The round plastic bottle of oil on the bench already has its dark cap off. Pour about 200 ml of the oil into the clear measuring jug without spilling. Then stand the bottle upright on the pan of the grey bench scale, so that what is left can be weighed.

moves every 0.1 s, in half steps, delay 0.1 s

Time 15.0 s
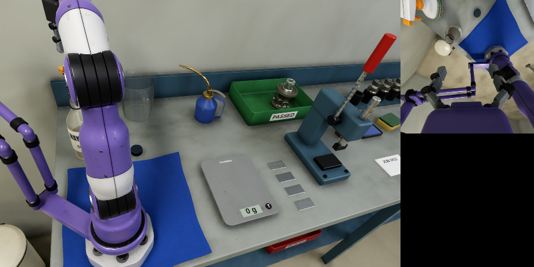C545 R450579366500600500590500456082

hold
R500502500502498501500
R499506502506496502500
R499514506512492503500
R500524509517488505500
R502532510521484507500
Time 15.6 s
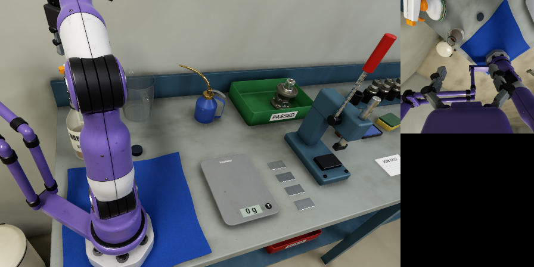C545 R450581366498600505591504459082

R505536509525480509500
R508536508525476507500
R508532508524472506500
R504528506520470504500
R506526502518468504500
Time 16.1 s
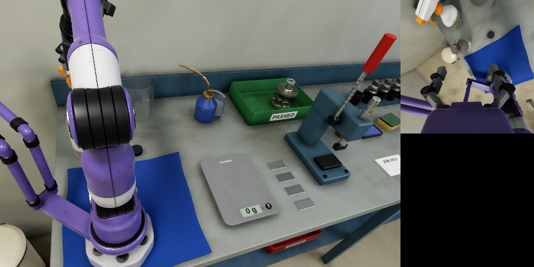C545 R452591369488596525597517482082

R504524500517466501500
R503522499515468500500
R503522499513468499500
R501524498513466499500
R501526498514466502500
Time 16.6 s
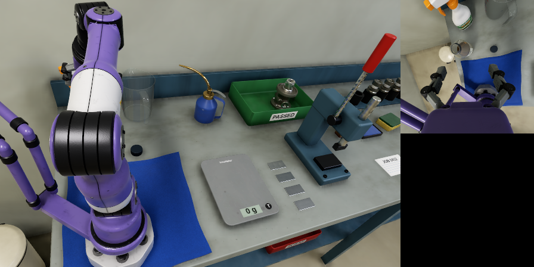C545 R452598369476590535596518520082

R502526496514466502500
R504528495515468505500
R503530497515468505500
R504532502515468506500
R503534503516468509500
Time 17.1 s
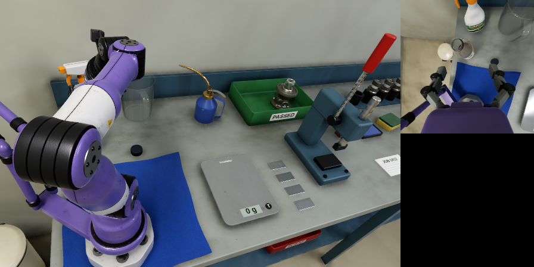C545 R453606369460584538584516552082

R505534504515470511500
R507532505514470513500
R507530505516472513500
R507530505518472514500
R505528504519472517500
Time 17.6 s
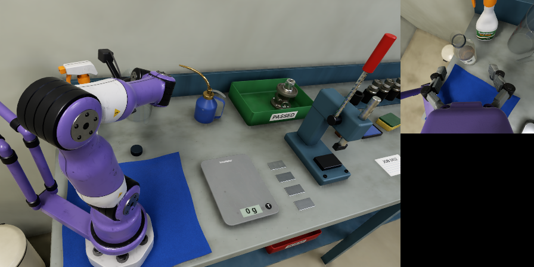C545 R454615370442573536565515574082

R501528503519474517500
R498528504519476517500
R498526504521476518500
R499524502521480516500
R497520501520486515500
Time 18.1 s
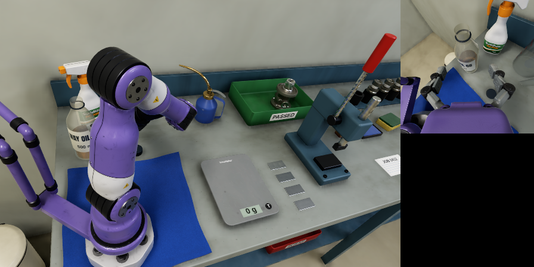C545 R454623371420552531540507591082

R498516499515490511500
R501510498510494507500
R501506498505496504500
R500502500
hold
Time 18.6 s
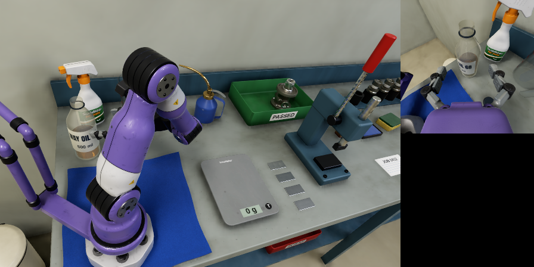C545 R454626371414542530533500594082

hold
R500502500
R492508503
R482518507
R468532512
R457544518
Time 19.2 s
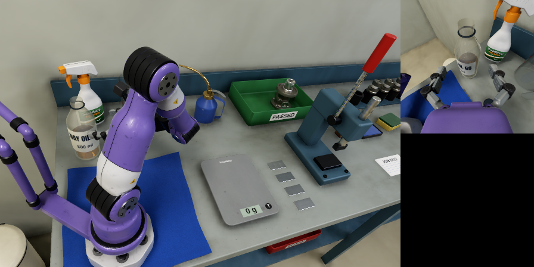C545 R452628372414542529533500595082

R447546521
R445544522
R455538518
R467530510
R480520506
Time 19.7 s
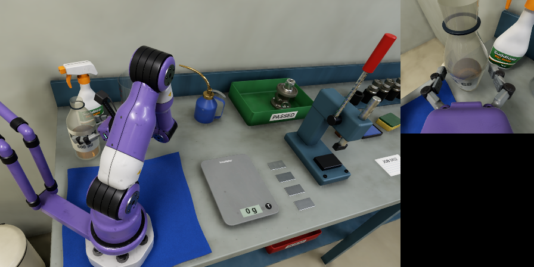C545 R439640377414542529532501595082

R489514506
hold
hold
R500500500
R500500500500500500476
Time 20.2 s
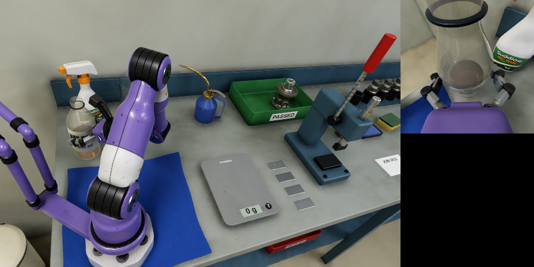C545 R435644378414542529533500595082

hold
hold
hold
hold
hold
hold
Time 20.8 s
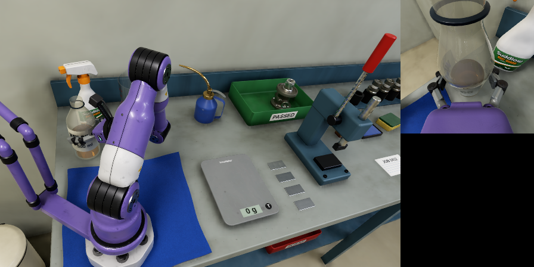C545 R435644378414542529533500595070

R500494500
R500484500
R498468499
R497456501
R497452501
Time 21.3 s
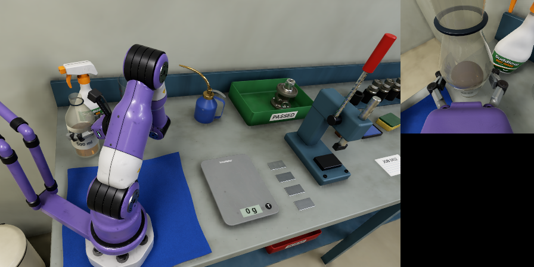C545 R435639378414543530533500594071

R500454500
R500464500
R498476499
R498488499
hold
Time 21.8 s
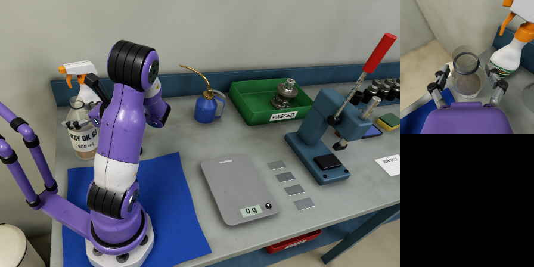C545 R435629378414543529533500595071

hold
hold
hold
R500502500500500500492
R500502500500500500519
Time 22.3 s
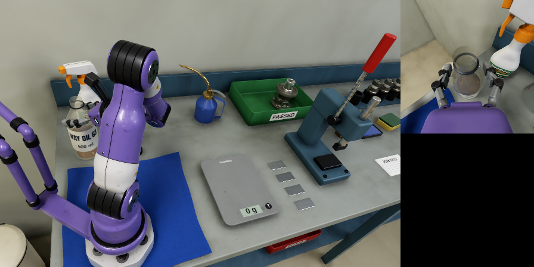C545 R435629378414542529533500595063

hold
hold
hold
hold
hold
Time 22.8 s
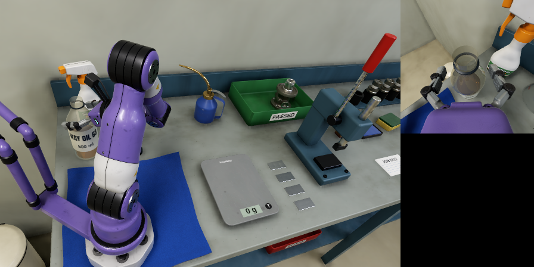C545 R435629378414542529533500595082

R500504500
R500514500
R498528499
R496544498
R496552498
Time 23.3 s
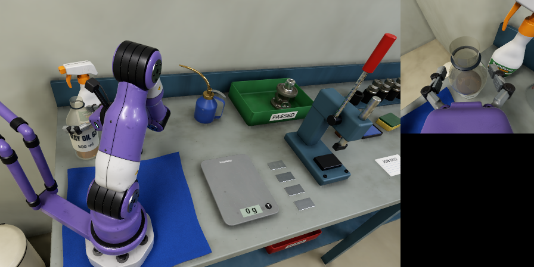C545 R435634378414542529533500595082

R498548499
R501536498
R503524499
R502512501
hold
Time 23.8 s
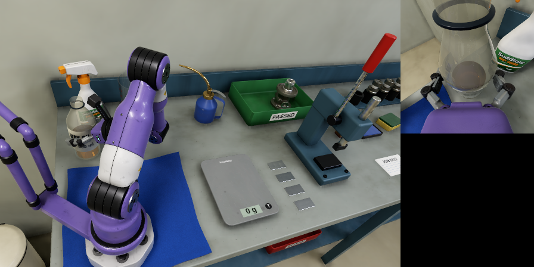C545 R434643378414542529532500595082

hold
R500500500501500498476
hold
hold
hold
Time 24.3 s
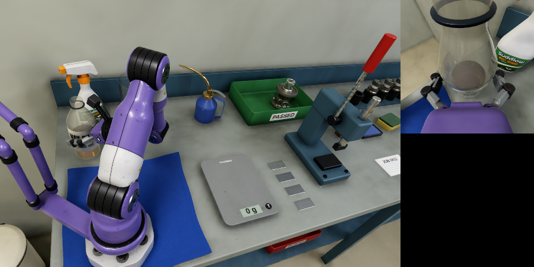C545 R435644378414543530533500595082

hold
hold
hold
R500494500
R500482500
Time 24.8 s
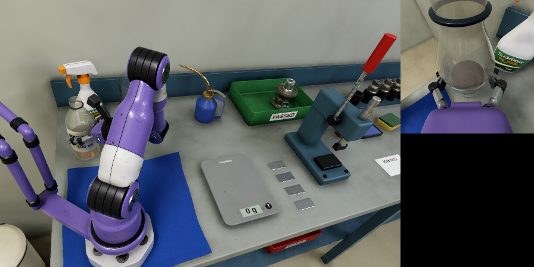C545 R435644378414542530533500595069

R502468501
R502458501
R500450500
R499450497
R501462498
